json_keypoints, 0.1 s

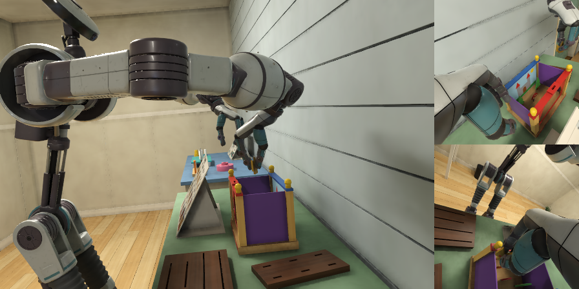R 625 -160 1065, 6 10 -99, -88 48 0, 2, tips 21 46 153, 29 67 155, 5 68 154. L 584 214 1102, -13 -26 -96, -89 45 0, 38, tips 21 -29 153, 30 -87 154, 6 -87 155. Base. Camera 474 -1225 1252, 4 99 -11, 100 -5 -9
{"right": {"points": [617.9, -172.1, 1184.4, 634.1, -165.7, 1065.2, 615.3, -155.3, 1065.1], "thumb": [21.2, 45.8, 153.1], "index": [29.3, 67.0, 154.7], "middle": [5.4, 68.3, 154.2]}, "left": {"points": [599.8, 245.9, 1216.4, 558.2, 227.4, 1101.7, 609.8, 201.3, 1101.7], "thumb": [21.3, -28.7, 153.1], "index": [30.2, -87.0, 154.2], "middle": [5.6, -86.9, 154.5]}, "base": [0.0, 0.0, 0.000]}

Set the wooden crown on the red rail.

{"right": {"points": [598.6, -138.2, 1189.4, 612.0, -129.3, 1070.1, 593.3, -122.2, 1070.2], "thumb": [22.4, 56.5, 149.4], "index": [29.8, 59.4, 152.3], "middle": [5.6, 65.0, 152.8]}, "left": {"points": [599.7, 246.2, 1216.8, 558.2, 227.7, 1102.0, 609.8, 201.6, 1102.1], "thumb": [21.4, -28.8, 153.1], "index": [30.1, -87.2, 154.1], "middle": [5.6, -86.6, 154.5]}, "base": [0.1, 0.0, 0.000]}
